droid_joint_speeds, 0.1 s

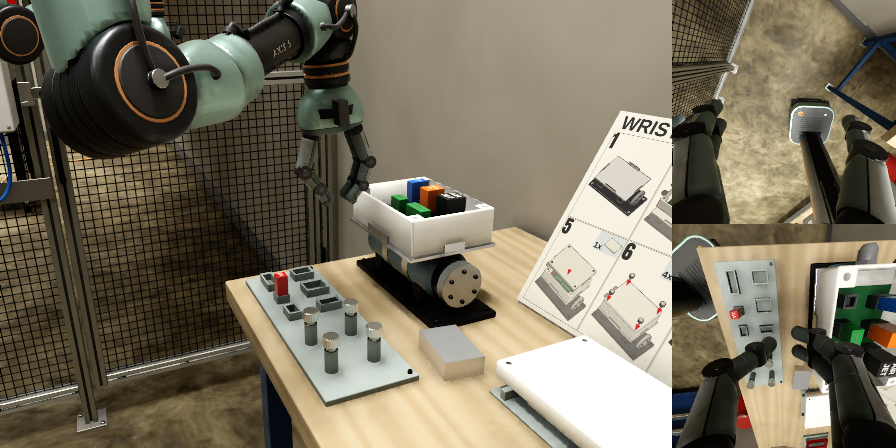R joints -8 17 116 15 -103 36, 385 -308 156, 8 -4 -100, 87 -48 8, 16, tips 0 -17 145, 12 16 147, -12 16 146. L joints 28 9 87 9 -115 89, 546 297 242, 0 0 -100, 0 -100 0, 126, tips 0 75 145, 12 -74 147, -12 -74 147. Torso joints 932. Base. Camera -212 -764 384, 74 57 -34, 61 -80 -1

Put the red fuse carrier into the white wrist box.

[-0.35, -0.35, 0.05, -0.38, 0.27, -0.15, 0.88, 0.000, 0.000, 0.000, 0.000, 0.000, 0.000, 0.000, 0.000, 0.000, 0.00, 0.00, 0.00, 0.00, 0.00, 0.00, 0.00, 0.000, 0.000, 0.000, 0.000, 0.000, 0.000, 0.000, 0.000, 0.000, 0.000, 0.000, 0.000, 0.00]
